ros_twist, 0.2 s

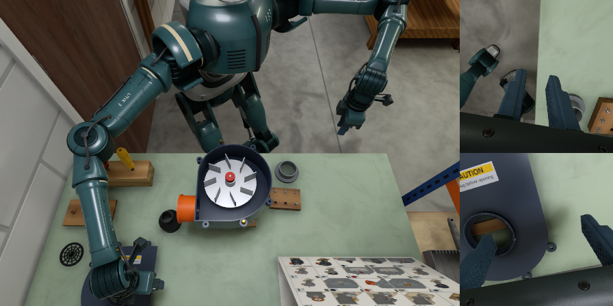R 421 -636 847, -1 0 -100, 67 74 0, 96. L 450 128 922, 0 0 -100, 64 -77 0, 24. Base. Camera 608 -474 1635, -39 31 -87, 63 77 -1

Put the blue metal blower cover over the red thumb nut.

right_twist: {linear: {x: 0.008, y: -0.057, z: -0.087}, angular: {x: 0.01, y: -0.04, z: 0.10}}
right_gripper: {position: 0.096}
left_twist: {linear: {x: 0.000, y: 0.000, z: 0.000}, angular: {x: 0.00, y: 0.00, z: 0.00}}
left_gripper: {position: 0.024}
cmd_vel: {linear: {x: 0.000, y: 0.000}, angular: {z: 0.00}}
